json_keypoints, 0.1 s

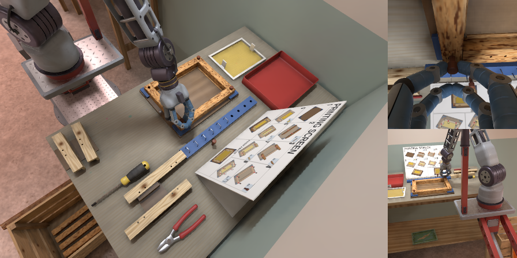R 811 211 894, 53 1 -85, 0 100 1, 9, tips 18 -12 146, 18 13 146, -18 4 145, -18 -5 145. Base. Camera 1036 -15 1505, -27 35 -90, 65 75 10
{"arm": {"points": [747.6, 209.6, 996.2, 810.6, 196.3, 893.9, 810.7, 225.1, 894.3], "thumb": [18.1, -11.7, 145.9], "index": [18.4, 13.1, 145.8], "middle": [-18.4, 4.2, 145.5], "ring": [-18.4, -5.2, 145.4]}, "base": [0.0, 0.0, 0.000]}

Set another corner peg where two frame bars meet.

{"arm": {"points": [747.6, 209.7, 992.2, 810.6, 200.7, 890.0, 810.7, 220.7, 890.2], "thumb": [18.3, 12.8, 132.3], "index": [18.4, -23.8, 122.9], "middle": [-18.4, -29.1, 121.9], "ring": [-18.4, 28.6, 122.4]}, "base": [-0.1, 0.0, 0.000]}
